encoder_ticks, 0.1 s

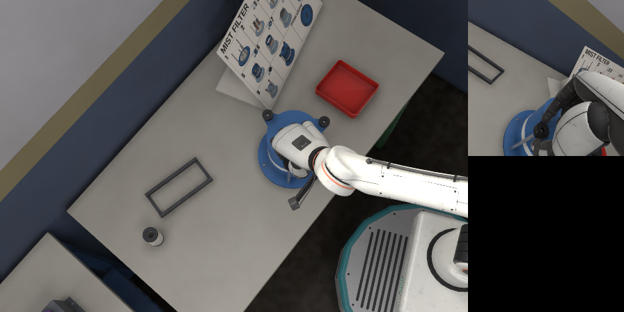R joints 3 -10 119 -43 49 37, 562 -84 1056, 2 -1 -100, 81 -59 2, 18, tips 21 39 177, 21 94 179, 9 62 105, -14 57 94, -30 56 84. Torso joints 461. Camera 474 298 2308, 18 -27 -95, -95 -29 -9
2084,1930,3398,1564,2606,2469,18,21,39,177,21,94,179,9,62,105,-14,57,94,-30,56,84,461

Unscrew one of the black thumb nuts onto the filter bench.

2049,1952,3376,1470,2694,2604,18,21,39,177,21,93,178,8,62,105,-14,57,93,-31,56,84,461
